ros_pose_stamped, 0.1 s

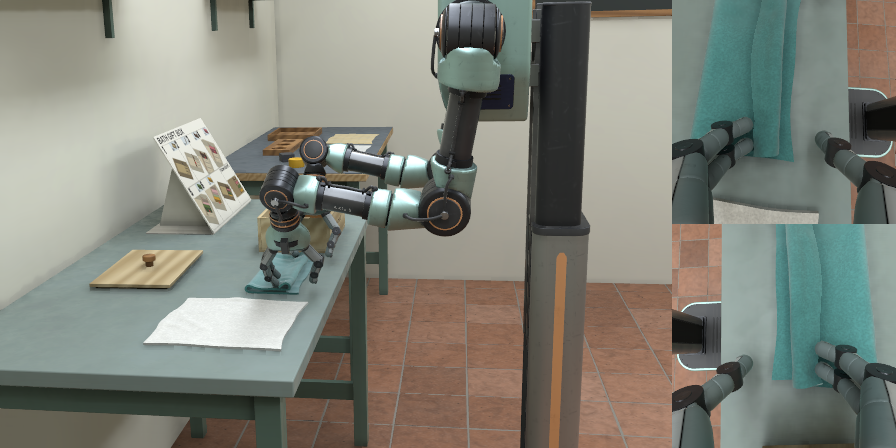R 429 -110 33, -1 39 -92, 100 1 -1, 62, tips 0 -40 145, 12 39 146, -12 39 146. L 431 94 33, 0 -44 -90, -100 -1 0, 62, tips 0 40 146, 12 -39 147, -12 -39 147. Base. Camera 87 1746 563, 15 -96 -24, -99 -15 -2
right_pose: {position: {x: 0.4290, y: -0.1100, z: 0.0327}, orientation: {x: -0.690, y: -0.696, z: -0.138, w: 0.144}}
right_gripper: {position: 0.0618}
right_thumb: {thumb_x: 0.0000, thumb_y: -0.0402, thumb_z: 0.1454}
right_index: {index_x: 0.0115, index_y: 0.0386, index_z: 0.1465}
right_middle: {middle_x: -0.0115, middle_y: 0.0390, middle_z: 0.1464}
left_pose: {position: {x: 0.4311, y: 0.0937, z: 0.0329}, orientation: {x: 0.693, y: -0.685, z: 0.159, w: 0.159}}
left_gripper: {position: 0.0619}
left_thumb: {thumb_x: 0.0000, thumb_y: 0.0401, thumb_z: 0.1457}
left_index: {index_x: 0.0115, index_y: -0.0389, index_z: 0.1467}
left_middle: {middle_x: -0.0115, middle_y: -0.0388, middle_z: 0.1467}
base: {forward: 0.0000, left: 0.0000, turn_left: 0.000}

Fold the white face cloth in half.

right_pose: {position: {x: 0.4206, y: -0.1093, z: 0.0334}, orientation: {x: -0.689, y: -0.696, z: -0.141, w: 0.144}}
right_gripper: {position: 0.0621}
right_thumb: {thumb_x: 0.0000, thumb_y: -0.0404, thumb_z: 0.1454}
right_index: {index_x: 0.0115, index_y: 0.0388, index_z: 0.1464}
right_middle: {middle_x: -0.0115, middle_y: 0.0388, middle_z: 0.1463}
left_pose: {position: {x: 0.4223, y: 0.0932, z: 0.0335}, orientation: {x: 0.693, y: -0.684, z: 0.160, w: 0.162}}
left_thumb: {thumb_x: 0.0000, thumb_y: 0.0404, thumb_z: 0.1457}
left_index: {index_x: 0.0115, index_y: -0.0387, index_z: 0.1468}
left_middle: {middle_x: -0.0115, middle_y: -0.0387, middle_z: 0.1467}
base: {forward: 0.0001, left: 0.0000, turn_left: 0.000}
